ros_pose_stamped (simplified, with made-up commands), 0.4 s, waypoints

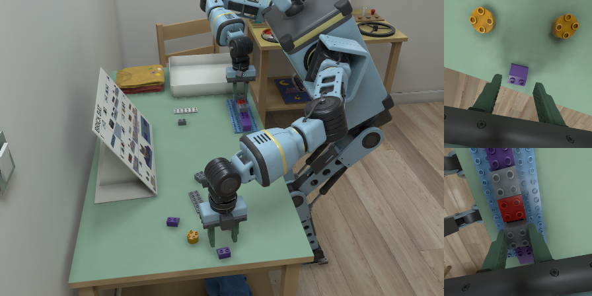R 310 -65 71, 0 0 -100, 100 1 0, 31. L 472 681 57, 0 0 -100, -99 -15 0, 49. Base. Camera 559 1457 893, -9 -81 -57, -99 12 -1
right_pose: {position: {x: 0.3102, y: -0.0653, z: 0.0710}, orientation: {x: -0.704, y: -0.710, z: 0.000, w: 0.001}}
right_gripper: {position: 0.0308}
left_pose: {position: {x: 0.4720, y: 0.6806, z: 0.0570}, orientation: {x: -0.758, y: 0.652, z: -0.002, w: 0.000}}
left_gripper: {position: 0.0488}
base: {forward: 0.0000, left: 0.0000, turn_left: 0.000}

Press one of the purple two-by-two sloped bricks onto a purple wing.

right_pose: {position: {x: 0.3101, y: -0.0653, z: 0.0709}, orientation: {x: -0.704, y: -0.710, z: 0.000, w: 0.001}}
right_gripper: {position: 0.0000}
left_pose: {position: {x: 0.4725, y: 0.6802, z: 0.0532}, orientation: {x: -0.759, y: 0.651, z: -0.001, w: 0.003}}
base: {forward: 0.0000, left: 0.0001, turn_left: 0.000}
